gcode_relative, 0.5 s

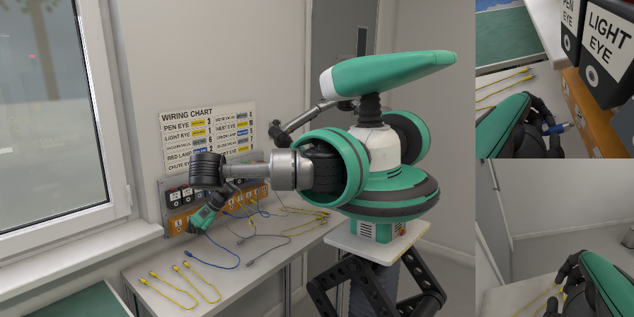R 448 -198 282, 44 -30 -85, -57 -82 0, 10, tips 17 29 106, 17 65 108, 6 43 74, -10 40 66, -21 39 59. L 563 267 84, 49 -13 -86, 5 -98 18, 1, tips 17 -37 105, 18 -60 108, 6 -45 63, -10 -43 56, -22 -42 51. Base. Camera -371 810 666, 74 -61 -27, -65 -76 -5

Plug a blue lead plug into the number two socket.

T1 G91 G1 X0.0 Y0.0 Z0.0 A0.0 B0.0 C0.0 S10.7
T2 G91 G1 X6.6 Y0.1 Z0.0 A0.0 B0.0 C0.0 S0.0
